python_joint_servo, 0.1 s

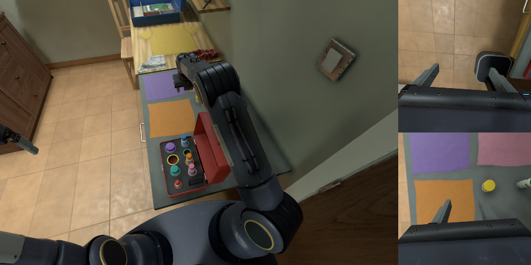R joints -23 63 -33 56 9 43 3, 721 -127 941, 42 0 -91, 1 -100 0, 58. L joints 21 14 -6 82 -17 75 -23, 419 460 1073, 0 0 -100, 0 -100 0, 110. Torso joints 530. Base. Head -15 55. Camera 43 -17 1532, 55 -15 -82, -26 -97 0
right.servo_j([-0.406, 1.105, -0.573, 0.977, 0.151, 0.749, 0.051])
right.gripper.move(0.058)
left.servo_j([0.358, 0.251, -0.105, 1.434, -0.296, 1.310, -0.402])
left.gripper.move(0.110)
torso.move(0.530)
base.move(0.000, 0.000, 0.000)
head.move(-0.264, 0.961)

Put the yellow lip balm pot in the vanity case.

right.servo_j([-0.299, 1.158, -0.556, 0.857, 0.178, 0.772, -0.021])
left.servo_j([0.357, 0.251, -0.105, 1.433, -0.296, 1.312, -0.402])
